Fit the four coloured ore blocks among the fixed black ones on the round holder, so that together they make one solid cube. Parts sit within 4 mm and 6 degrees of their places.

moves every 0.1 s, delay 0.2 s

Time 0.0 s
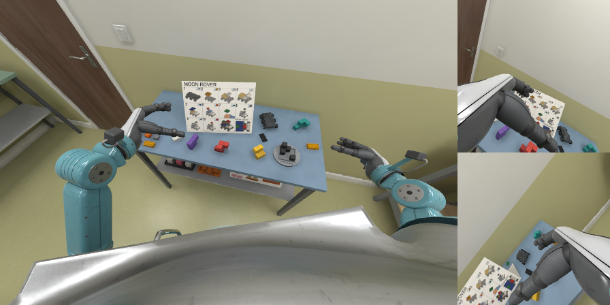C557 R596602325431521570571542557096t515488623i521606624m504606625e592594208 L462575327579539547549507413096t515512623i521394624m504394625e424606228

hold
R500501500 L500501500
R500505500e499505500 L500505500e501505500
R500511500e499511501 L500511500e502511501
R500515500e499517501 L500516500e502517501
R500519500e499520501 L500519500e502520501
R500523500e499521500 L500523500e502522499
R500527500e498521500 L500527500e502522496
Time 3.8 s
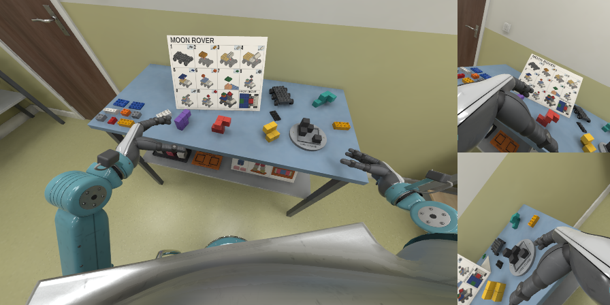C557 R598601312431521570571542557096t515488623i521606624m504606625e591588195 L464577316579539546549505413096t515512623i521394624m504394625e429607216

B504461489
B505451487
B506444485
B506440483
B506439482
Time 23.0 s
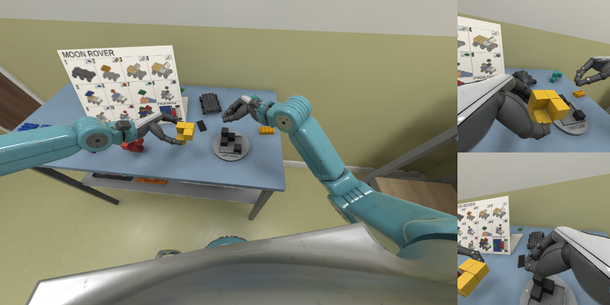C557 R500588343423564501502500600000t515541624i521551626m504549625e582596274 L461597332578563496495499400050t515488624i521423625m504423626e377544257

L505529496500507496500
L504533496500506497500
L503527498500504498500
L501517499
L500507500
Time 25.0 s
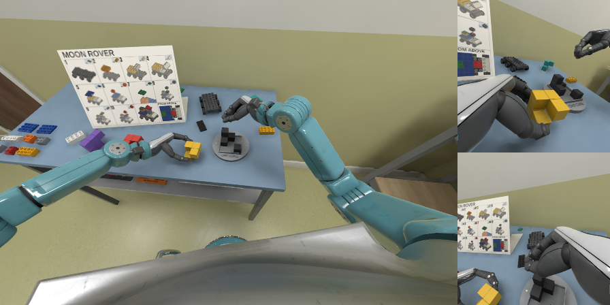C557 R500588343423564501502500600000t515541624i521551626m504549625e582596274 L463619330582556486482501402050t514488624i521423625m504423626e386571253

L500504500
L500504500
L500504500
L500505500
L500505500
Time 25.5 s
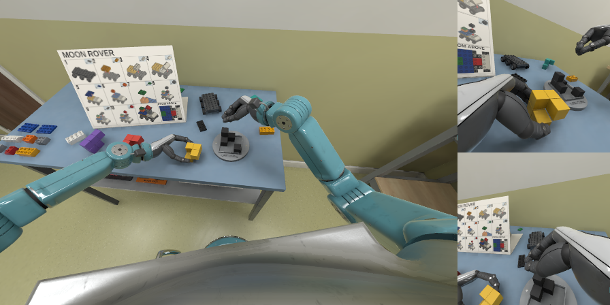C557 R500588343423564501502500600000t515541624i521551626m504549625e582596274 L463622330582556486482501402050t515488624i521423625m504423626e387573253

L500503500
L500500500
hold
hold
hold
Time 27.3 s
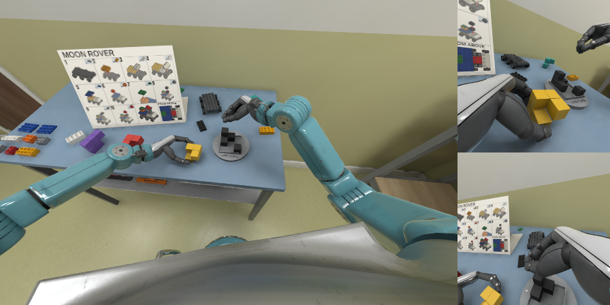C557 R500588343423564501502500600000t515541624i521551626m504549625e582596274 L463623330582556486482501402061t515493624i521417626m504417626e388574252

L499496501
L497491501
L492481501
L488471501
L488460503500498500500
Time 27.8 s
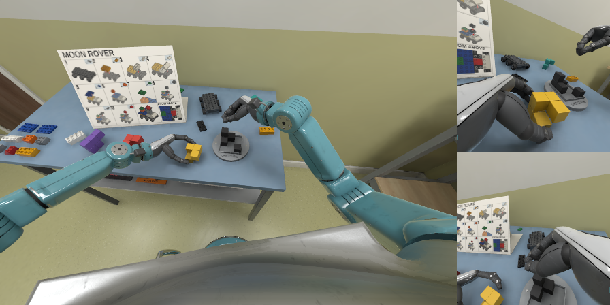C557 R500588343423564501502500600000t515541624i521551626m504549625e582596274 L462621330582556486482502402069t515495624i521412625m504411626e387573253

L490453505500494500500
L493449506500490500500e481457500
L495449506499488500500
L495452506499488500500
L495456505500489500500e491461498
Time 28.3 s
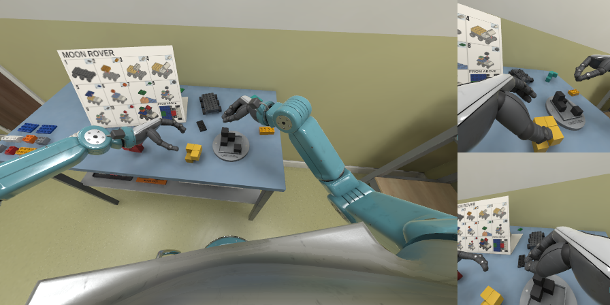C557 R500588343423564501502500600000t515541624i521551626m504549625e582596274 L457599332583556493491502400069t515495624i521412625m504411626e378557252

L494457504500489500500e493475493
L487456503499487500500
L479453501499485500500
L473454499499485500500
L469457498499485501500
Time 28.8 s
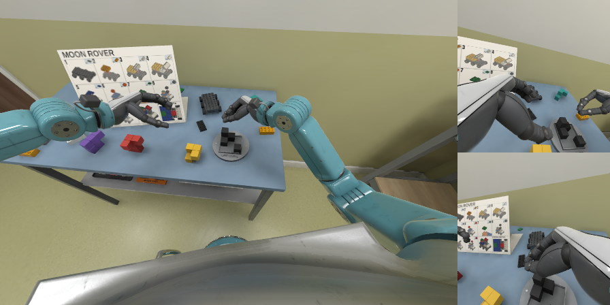C557 R500588343423564501502500600000t515541624i521551626m504549625e582596274 L453575335582557511513501401069t515495624i521412625m504411626e373539249

L466459497500486501500
L464461495500486500500
L462463494499486500500
L462466494499487501500
L465470495499489501500
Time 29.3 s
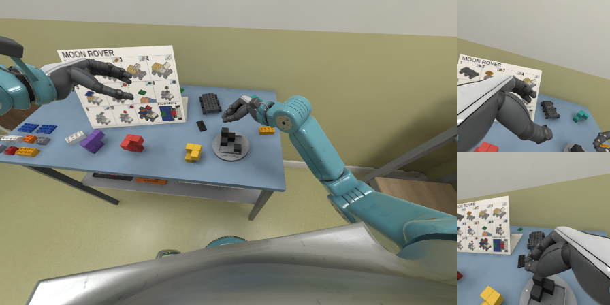C557 R500588343423564501502500600000t515541624i521551626m504549625e582596274 L435551335575557533540501408069t515495624i521412625m504411626e368532236

L470475495500490500500
L478483496500493500500
L487490498500496500500
L494495500
Ri500498499
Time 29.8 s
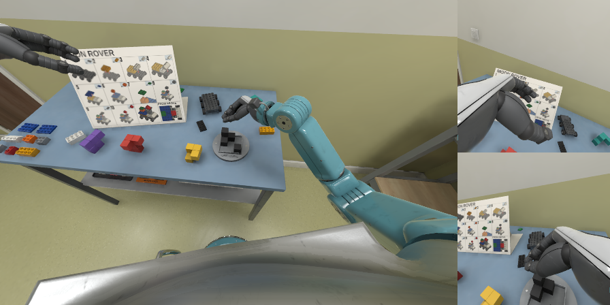C557 R500588343423564501502500600000t515541624i521551626m504549625e582596274 L418537332567558547557500418069t515495624i521412625m504411626e367530227

hold
hold
B499499505
B498495518
B496490535
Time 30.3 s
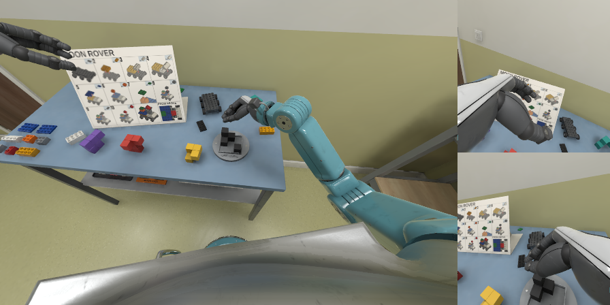C557 R500588343423564501502500600000t515541624i522551625m504549625e582596274 L416535332566558548559500419069t515495624i521412625m504411626e367529227

B494485549
B493483557
B493483557
B494485550
B496489537
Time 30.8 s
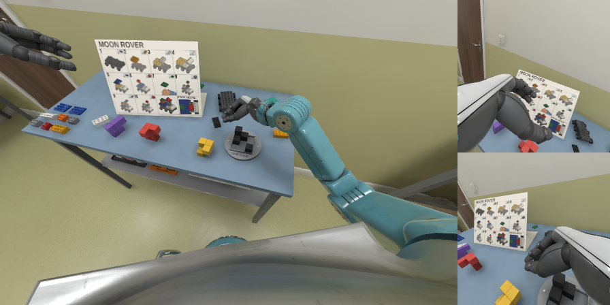C557 R500588343423564501502500600000t515541624i522551625m504549625e582596273 L416535332566558548559500419069t515495624i521412625m504411626e366529230

Ri500497499 B498495520
hold
hold
Rt501504499i499497499
hold
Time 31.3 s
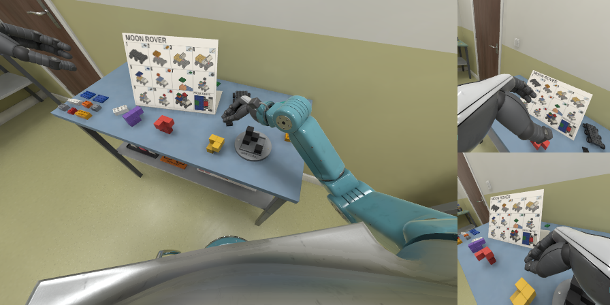C557 R500588343423564501502500600000t515541624i522551625m504549625e582596274 L416535332566558548559500419069t515495624i521412625m504411626e367529227

hold
hold
R500500500500498499500t501503499i500497499m500501500
R500500500500496498500t500490501i501511502m500513502
R501500500500493495500t500469502i502532503m499533503
R501501499501490493500t501461501i500542500m500542500
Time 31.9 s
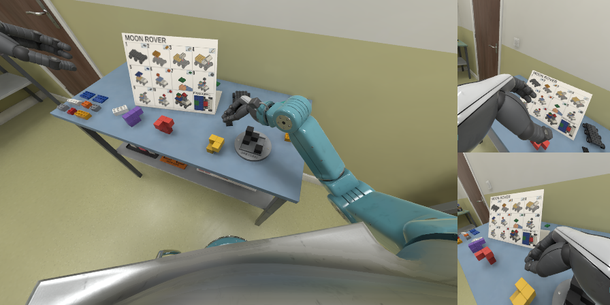C557 R500588343424564500501500600000t515541624i521551625m504550625e582596274 L416535332566558548559500419069t515495624i521412625m504411626e367529227

R500501499501487492500t500465499i499532498m500531499
R500501499501485491500i498518497
R501501499502484490500m500508498
R501501499503484490500
R500501498503484490500
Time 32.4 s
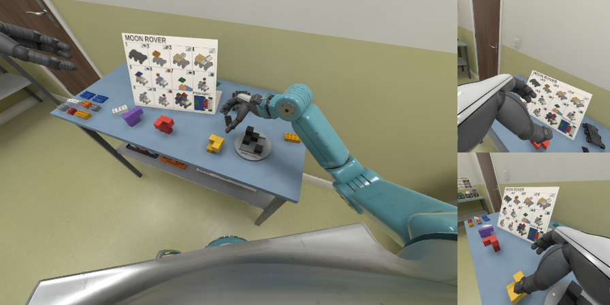C557 R500589342434574487481500598078t515500625i522594626m504593626e585590282 L416535332566558548559500419069t515495624i521412625m504411626e367529227

R500501498504484491500
R500501498504484491500
R500501498505485491500
R500500498506485492500
R500501497506484492500
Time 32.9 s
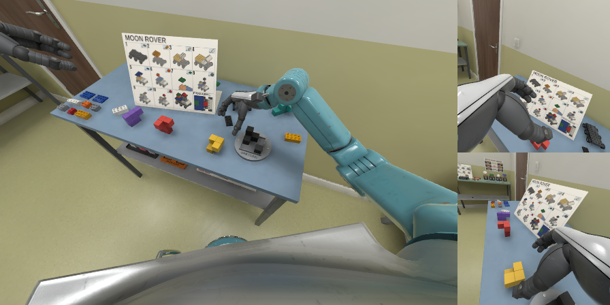C557 R501590340454585475452500588085t515497624i521596626m504597625e586582290 L416535332566558548559500419069t515495624i521412625m504411626e367529227

R500502497506484492500
R499501497506484492500
R500501497507485493500
R500501497508485494500
R501502497508484494500
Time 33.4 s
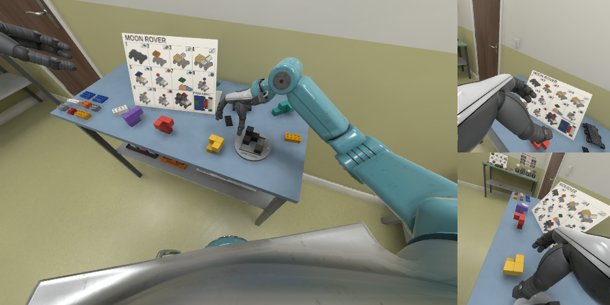C557 R502591339476594475429500570085t515497624i521596626m504597625e584577295 L416535332566558548559500419069t515495624i521412625m504411626e367529227

R501502496508484494500
R500502496509485495500
R501501496509485496500
R501501496509484496500
R501502496509484496500
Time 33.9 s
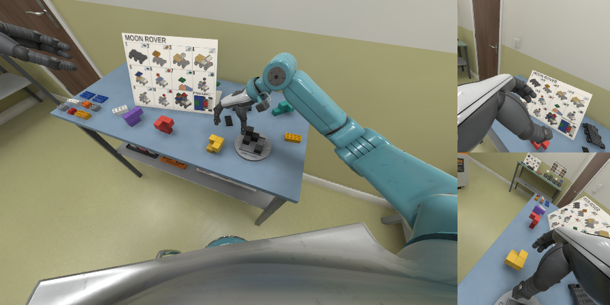C557 R503592337492599485411500546085t515497624i521596626m504597625e583573298 L416535332566558548559500419069t515495624i521412625m504411626e367529227

R501503496510485497500
R502503496510485498500
R502502495510484499500
R501501495510484499500
R501502496510484499500
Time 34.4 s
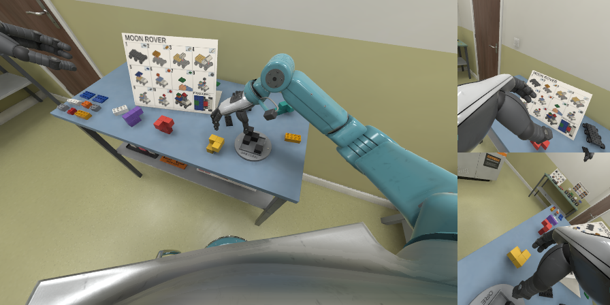C557 R504594336501600503402500519085t515497624i521596626m504597625e584572298 L416535332566558548559500419069t515495624i521412625m504411626e367529227

R502503496510485500500
R503503496509485501500
R503502495509484501500
R503502496510484502500
R503503496510485503500
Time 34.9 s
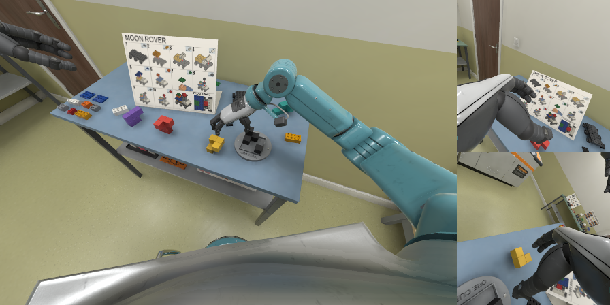C557 R505595334497598521401500489085t515497624i521596626m504597625e587572297 L416535332566558548559500419069t515495624i521412625m504411626e367529227

R503503496510485503500
R503503496509484503500
R503503497509484504500
R504503497509485505500
R504503497508485505500
